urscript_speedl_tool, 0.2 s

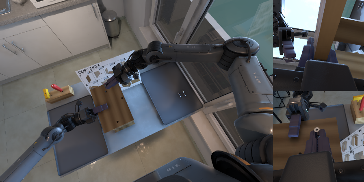R -146 555 222, -79 44 -44, -49 0 87, 6. L -164 624 124, 92 0 40, 0 100 0, 20. Base. Camera 945, 0 94 33, 100 0 0

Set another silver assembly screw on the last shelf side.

speedl(in_tool([-0.021, 0.003, 0.064, 0.00, 0.00, 0.00]), a=5) # right
rq_move(241) # right
speedl(in_tool([0.000, 0.000, 0.000, 0.00, 0.00, 0.00]), a=5) # left
rq_move(255) # left
set_base([0.000, 0.000, 0.00])
